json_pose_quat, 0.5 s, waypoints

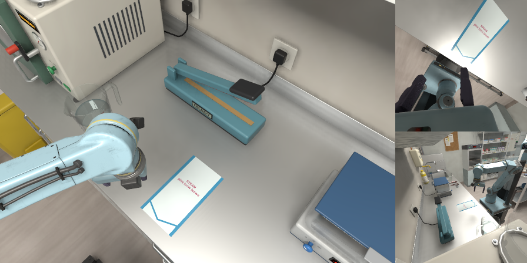R 417 140 198, 16 5 -99, 75 -65 9, 72. Base. Camera 304 -141 799, 40 37 -84, 67 -74 -1
{"arm": {"position": [0.417, 0.140, 0.198], "rotation": [0.012, 0.905, 0.417, 0.082], "gripper": 0.072}, "base": [0.000, 0.000, 0.000]}

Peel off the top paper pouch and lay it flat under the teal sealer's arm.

{"arm": {"position": [0.432, 0.119, 0.102], "rotation": [-0.010, 0.924, 0.383, 0.000]}}
